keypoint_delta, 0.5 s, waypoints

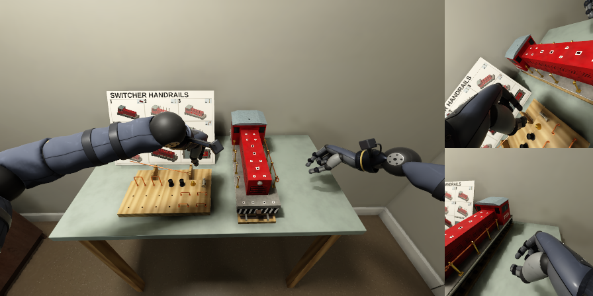R 300 462 437, -64 77 3, -2 -6 100, 4, tips 15 32 125, 16 60 125, 6 43 74, -10 40 66, -21 39 59. L -76 413 424, -8 99 8, -34 5 -94, 4, tips 15 -33 124, 15 -61 126, 6 -43 74, -10 -40 66, -21 -39 59. Base. Camera 1375, 0 65 76, 100 0 0

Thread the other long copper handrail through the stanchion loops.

R500500500t500500499i500500500m500500499r500500500l500500500 L373571559524500522507496515t500500500i500500500m500500501r500500500l500501500 B500500500
